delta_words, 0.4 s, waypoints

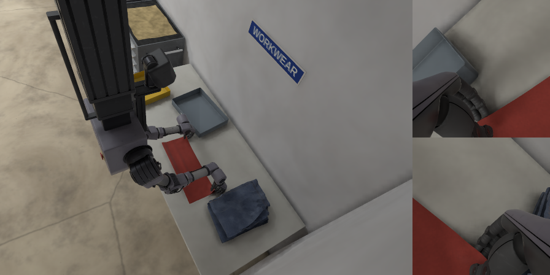R 301 1588 695, -35 91 -23, 79 42 44, 17, tips 15 31 124, 22 62 126, 5 63 126, -12 63 123, -32 66 111. L 101 1587 1097, -25 96 -10, -84 -27 -47, 16, tips 15 -32 124, 22 -62 126, 5 -63 126, -12 -66 123, -32 -65 110. Base. Camera 2415, 13 81 57, 99 -16 0

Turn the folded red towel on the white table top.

R right 7 away 4 tipaway 6 tipright 11 open 20t500491500i501512499m500509499r499508499l498506499 L right 6 away 3 tipaway 4 tipright 7 open 20t500510500i501489499m500491499r499493499l499493499
